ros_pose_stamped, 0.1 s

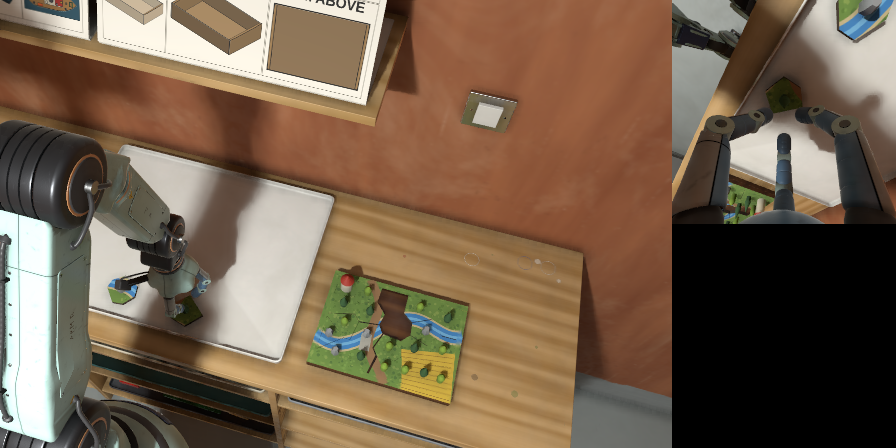R 331 3 84, 0 0 -100, 99 12 0, 31, tips 0 -23 146, 20 12 146, -20 12 146. Base. Camera -83 -381 1200, 51 10 -85, 27 -96 4
pose: {position: {x: 0.3307, y: 0.0032, z: 0.0838}, orientation: {x: -0.663, y: -0.749, z: 0.000, w: 0.000}}
gripper: {position: 0.0306}
thumb: {thumb_x: 0.0000, thumb_y: -0.0230, thumb_z: 0.1465}
index: {index_x: 0.0204, index_y: 0.0116, index_z: 0.1463}
middle: {middle_x: -0.0203, middle_y: 0.0119, middle_z: 0.1463}
base: {forward: 0.0000, left: 0.0000, turn_left: 0.000}

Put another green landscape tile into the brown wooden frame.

pose: {position: {x: 0.3298, y: 0.0060, z: 0.0818}, orientation: {x: -0.666, y: -0.746, z: 0.000, w: 0.000}}
gripper: {position: 0.0308}
thumb: {thumb_x: 0.0000, thumb_y: -0.0231, thumb_z: 0.1462}
index: {index_x: 0.0205, index_y: 0.0116, index_z: 0.1463}
middle: {middle_x: -0.0204, middle_y: 0.0120, middle_z: 0.1463}
base: {forward: -0.0001, left: 0.0000, turn_left: 0.000}
